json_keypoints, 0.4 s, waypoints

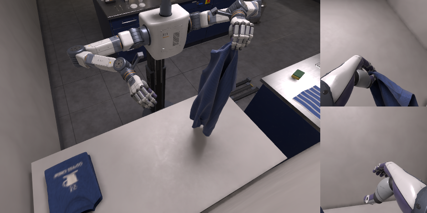R 559 -332 582, 67 47 -57, 74 -41 53, 78, tips 15 1 124, 21 93 125, 4 93 125, -13 93 122, -27 95 107. L 602 4 765, 60 -49 -64, -53 36 -77, 0, tips 14 -49 120, 19 -58 125, 4 -59 125, -12 -52 122, -28 -55 109. Base. Camera 997 -526 1183, -52 27 -81, 46 89 0
{"right": {"points": [478.1, -388.2, 650.6, 522.7, -312.0, 555.8, 594.9, -352.2, 607.6], "thumb": [14.8, 0.6, 124.5], "index": [21.0, 93.4, 125.2], "middle": [3.7, 92.9, 125.3], "ring": [-12.6, 93.4, 121.7], "little": [-27.3, 94.5, 107.2]}, "left": {"points": [530.2, 62.9, 841.1, 596.6, 7.9, 757.1, 607.1, 0.7, 772.5], "thumb": [14.0, -49.1, 119.6], "index": [19.1, -58.3, 125.5], "middle": [3.8, -58.5, 125.0], "ring": [-12.1, -52.4, 121.7], "little": [-27.5, -54.5, 109.2]}, "base": [0.0, 0.0, 0.000]}

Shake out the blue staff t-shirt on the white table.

{"right": {"points": [478.0, -388.2, 650.6, 522.9, -312.1, 556.0, 594.6, -352.0, 607.5], "thumb": [14.8, 0.5, 124.5], "index": [21.0, 93.6, 125.2], "middle": [3.8, 93.1, 125.3], "ring": [-12.5, 93.6, 121.7], "little": [-27.9, 93.8, 107.3]}, "left": {"points": [527.5, 56.3, 844.1, 601.0, 9.7, 760.9, 613.0, 5.4, 776.3], "thumb": [19.0, -70.8, 107.4], "index": [19.4, -37.1, 116.2], "middle": [4.6, -49.6, 121.2], "ring": [-12.1, -54.1, 121.6], "little": [-27.2, -55.8, 109.2]}}
